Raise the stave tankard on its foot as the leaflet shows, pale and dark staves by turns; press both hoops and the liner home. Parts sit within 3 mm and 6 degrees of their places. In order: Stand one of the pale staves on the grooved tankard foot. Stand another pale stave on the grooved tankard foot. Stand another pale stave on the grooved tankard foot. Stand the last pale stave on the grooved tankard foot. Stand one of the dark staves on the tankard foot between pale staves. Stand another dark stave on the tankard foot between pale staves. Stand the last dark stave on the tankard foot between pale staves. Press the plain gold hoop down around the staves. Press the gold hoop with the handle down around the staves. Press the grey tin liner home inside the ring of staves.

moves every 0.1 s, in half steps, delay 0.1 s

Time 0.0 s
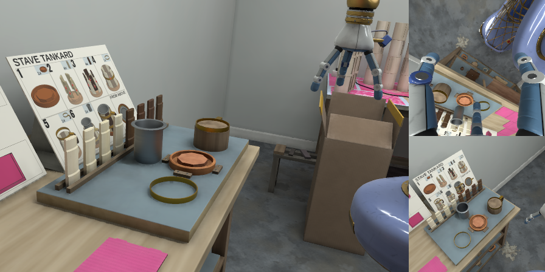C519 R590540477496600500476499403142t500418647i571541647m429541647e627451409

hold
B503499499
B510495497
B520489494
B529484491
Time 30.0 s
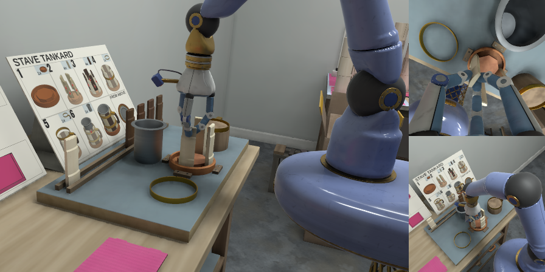C519 R494572462502600499531500595004t500482645i505503644m495503644e556458440

hold
R499500501
hold
R500500500
hold
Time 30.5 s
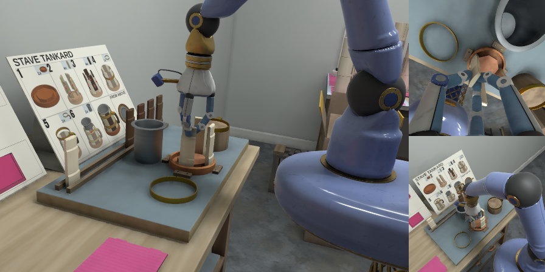C519 R494572462502600499531501595004t500482645i505503644m495503644e556458440

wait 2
Rt500494500i505503502m495503502
Rt500490500
hold
Rm498501501
Rt500501501
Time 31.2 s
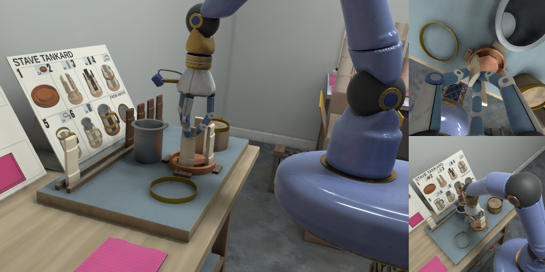C519 R494572462502600499531500595016t500474645i509505646m491505646e556458440

Rt500503501
hold
hold
hold
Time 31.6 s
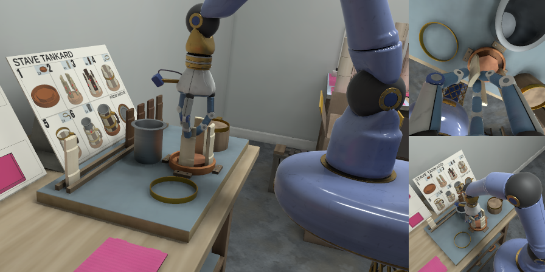C519 R494572462502600499531500595016t500476646i510506646m490506646e556458440

R500498503
R502496504
R500488503
R500476500
R496458499500498500500
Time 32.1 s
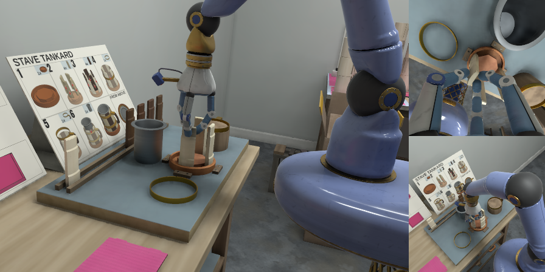C519 R494571463502600499531501595016t500476646i510506646m490506646e557458440

R488448495500492500500
R465456484501478499500
R440474474501460499500
R414492466501444499500
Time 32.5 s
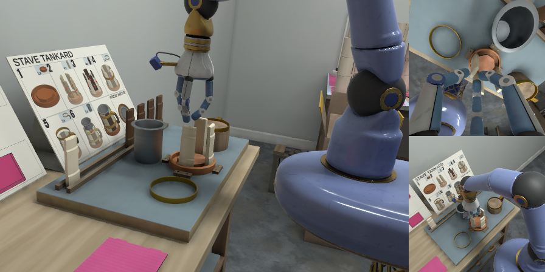C519 R491561461502600499523500597016t500476646i510506646m490506646e560457440

R399502458500432500500
R393506450500426500500
R393506447501422501500
R391504447500422503500
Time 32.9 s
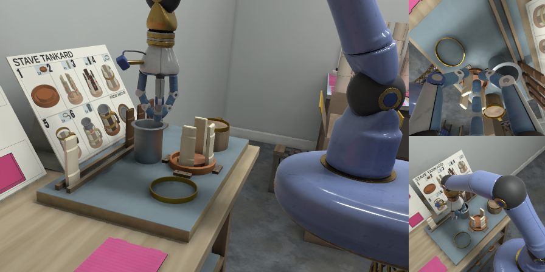C519 R471561452503600502476499597016t500476646i510506646m490506646e545464438

R388502448499422501500
R386498449500424500500
R392498449500426503500
R406510454500434503500
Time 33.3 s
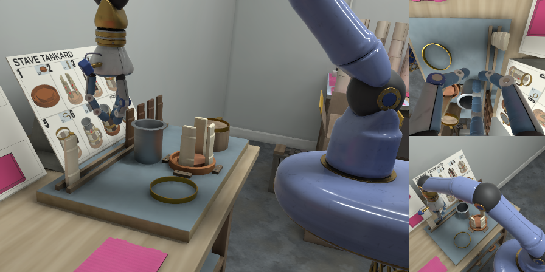C519 R449561440503600503427500569016t500476646i510506646m490506646e528478437

R422524463499446501500
R447530478499464501500
R471526490500482503500
R489514498500492503500
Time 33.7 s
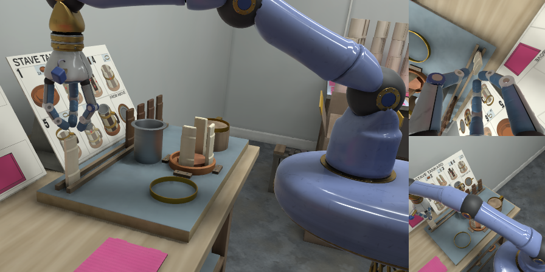C519 R434565432501600504406500535016t500476646i510506646m490506646e514499437

R496508499
hold
hold
hold
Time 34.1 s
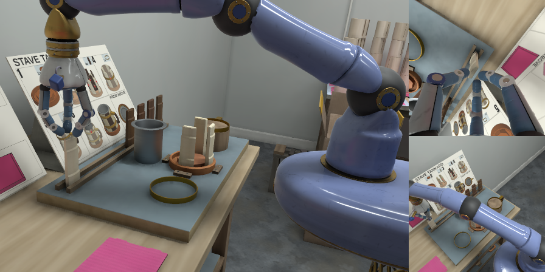C519 R433567432500600504405499532016t500476646i510506646m490506646e513501437

hold
R500516500
R501532499
R503532500
